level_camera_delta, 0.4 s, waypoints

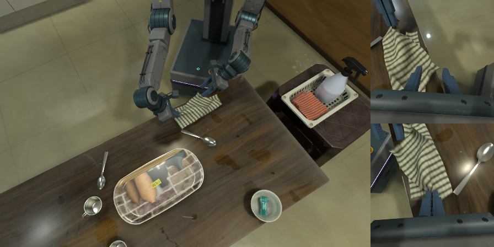R -66 870 463, 47 88 13, 27 0 -96, 2. L 55 875 589, -66 74 -14, -9 11 99, 41. Camera 1418, -3 90 43, 100 3 0

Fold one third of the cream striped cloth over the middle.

R500500500500500500498 L484530504496505503500
